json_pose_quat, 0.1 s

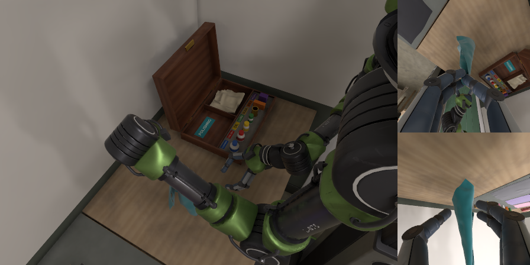R 329 35 173, 53 52 -67, -70 71 0, 45, tips 0 -32 145, 12 30 146, -12 32 147. L 449 162 357, -18 -18 -97, 66 -75 1, 0, tips 0 6 147, 12 -6 148, -12 -4 149. Base. Camera 173 450 983, 32 -52 -79, -87 -49 -3
{"right": {"position": [0.329, 0.035, 0.173], "rotation": [0.377, -0.348, 0.844, 0.155], "gripper": 0.045, "thumb": [0.000, -0.032, 0.145], "index": [0.012, 0.030, 0.146], "middle": [-0.012, 0.032, 0.147]}, "left": {"position": [0.449, 0.162, 0.357], "rotation": [0.050, 0.929, 0.347, -0.117], "gripper": 0.000, "thumb": [0.000, 0.006, 0.147], "index": [0.012, -0.006, 0.148], "middle": [-0.012, -0.004, 0.149]}, "base": [0.000, 0.000, 0.000]}

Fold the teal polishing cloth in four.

{"right": {"index": [0.012, 0.031, 0.146], "middle": [-0.012, 0.031, 0.147]}, "left": {"position": [0.449, 0.160, 0.357], "rotation": [0.043, 0.955, 0.281, -0.090], "thumb": [0.000, -0.002, 0.144], "index": [0.012, -0.001, 0.145], "middle": [-0.012, 0.003, 0.145]}}
